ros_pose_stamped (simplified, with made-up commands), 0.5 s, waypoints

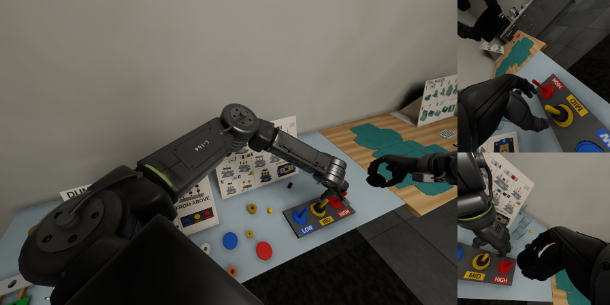R 593 -174 272, 0 0 -100, 82 57 0, 32, tips 12 16 104, 20 61 105, 5 60 105, -8 36 47, -18 35 43. L 566 -104 136, 1 0 -100, -82 58 0, 52, tips 13 -7 105, 20 -71 105, 6 -71 105, -8 -34 52, -18 -33 47. Base. Head 35 46. Camera 121 44 657, 57 40 -72, 57 -82 0
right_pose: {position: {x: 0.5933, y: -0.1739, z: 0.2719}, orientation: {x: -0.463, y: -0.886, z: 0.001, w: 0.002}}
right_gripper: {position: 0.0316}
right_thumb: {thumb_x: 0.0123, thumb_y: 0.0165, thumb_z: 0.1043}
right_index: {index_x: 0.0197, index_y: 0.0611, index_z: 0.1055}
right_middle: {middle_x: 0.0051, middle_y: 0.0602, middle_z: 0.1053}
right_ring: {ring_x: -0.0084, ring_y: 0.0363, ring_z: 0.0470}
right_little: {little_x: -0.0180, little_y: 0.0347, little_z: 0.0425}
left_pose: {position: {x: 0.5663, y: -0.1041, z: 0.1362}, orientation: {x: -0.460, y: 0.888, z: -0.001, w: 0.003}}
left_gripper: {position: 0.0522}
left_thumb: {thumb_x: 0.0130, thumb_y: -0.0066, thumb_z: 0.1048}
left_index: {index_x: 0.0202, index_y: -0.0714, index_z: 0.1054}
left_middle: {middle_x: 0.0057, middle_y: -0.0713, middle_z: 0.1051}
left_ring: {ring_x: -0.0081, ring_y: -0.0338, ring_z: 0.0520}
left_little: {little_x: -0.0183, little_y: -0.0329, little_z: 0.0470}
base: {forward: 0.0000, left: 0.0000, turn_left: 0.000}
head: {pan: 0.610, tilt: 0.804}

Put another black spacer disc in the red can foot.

right_pose: {position: {x: 0.6399, y: -0.1657, z: 0.1492}, orientation: {x: -0.464, y: -0.886, z: 0.000, w: 0.000}}
right_gripper: {position: 0.0158}
right_thumb: {thumb_x: 0.0147, thumb_y: 0.0316, thumb_z: 0.1013}
right_index: {index_x: 0.0197, index_y: 0.0531, index_z: 0.1035}
right_middle: {middle_x: 0.0046, middle_y: 0.0541, middle_z: 0.1043}
right_ring: {ring_x: -0.0086, ring_y: 0.0357, ring_z: 0.0466}
right_little: {little_x: -0.0174, little_y: 0.0339, little_z: 0.0431}
left_pose: {position: {x: 0.5767, y: 0.0019, z: 0.2196}, orientation: {x: -0.434, y: 0.901, z: -0.014, w: -0.023}}
left_gripper: {position: 0.0524}
left_thumb: {thumb_x: 0.0131, thumb_y: -0.0059, thumb_z: 0.1047}
left_index: {index_x: 0.0202, index_y: -0.0708, index_z: 0.1054}
left_middle: {middle_x: 0.0050, middle_y: -0.0717, middle_z: 0.1051}
left_ring: {ring_x: -0.0081, ring_y: -0.0338, ring_z: 0.0553}
left_little: {little_x: -0.0180, little_y: -0.0326, little_z: 0.0495}
base: {forward: 0.0000, left: 0.0001, turn_left: 0.000}
